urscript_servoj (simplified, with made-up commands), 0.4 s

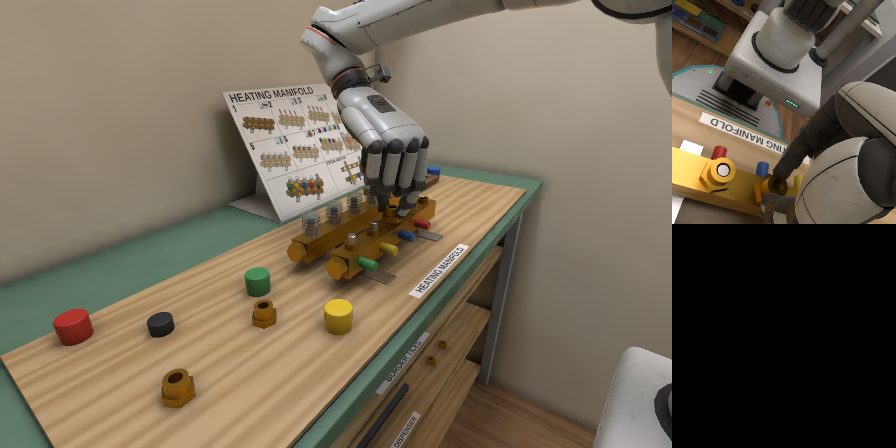R joints -1 29 74 -57 152 127, 539 9 96, -1 0 -100, -99 15 1, 7, tips 22 47 176, 23 86 178, 10 64 89, -14 61 80, -31 60 72. Torso joints 325. Base. Camera 209 499 321, 63 -66 -41, -73 -68 -2
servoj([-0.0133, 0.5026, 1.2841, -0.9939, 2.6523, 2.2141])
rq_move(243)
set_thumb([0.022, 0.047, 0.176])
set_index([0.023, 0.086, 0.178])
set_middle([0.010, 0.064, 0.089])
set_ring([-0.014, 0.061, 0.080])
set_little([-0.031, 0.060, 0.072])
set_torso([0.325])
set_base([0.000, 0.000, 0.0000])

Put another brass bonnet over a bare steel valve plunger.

servoj([-0.0092, 0.5028, 1.2816, -1.0032, 2.6640, 2.2071])
rq_move(241)
set_thumb([0.022, 0.046, 0.176])
set_index([0.023, 0.087, 0.178])
set_middle([0.009, 0.064, 0.089])
set_ring([-0.015, 0.060, 0.079])
set_little([-0.030, 0.059, 0.073])
set_base([0.000, 0.000, 0.0001])
